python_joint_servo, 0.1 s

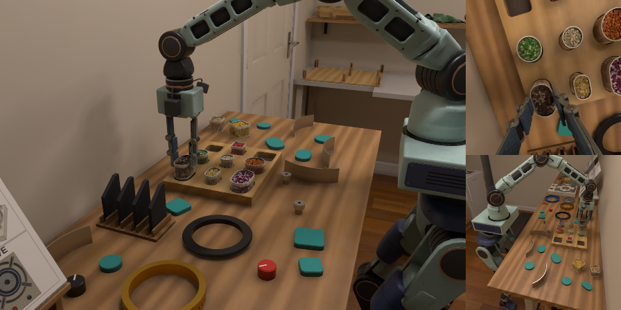R joints -34 51 -26 74 23 60 94, 601 195 74, -1 0 -100, -100 -2 1, 38. Torso joints 406. Base. Camera 149 1008 496, 33 -85 -41, -93 -37 0
arm.servo_j([-0.595, 0.891, -0.456, 1.297, 0.405, 1.049, 1.638])
arm.gripper.move(0.038)
torso.move(0.406)
base.move(0.000, 0.000, 0.000)

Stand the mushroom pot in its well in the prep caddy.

arm.servo_j([-0.594, 0.899, -0.453, 1.299, 0.408, 1.040, 1.637])
arm.gripper.move(0.029)
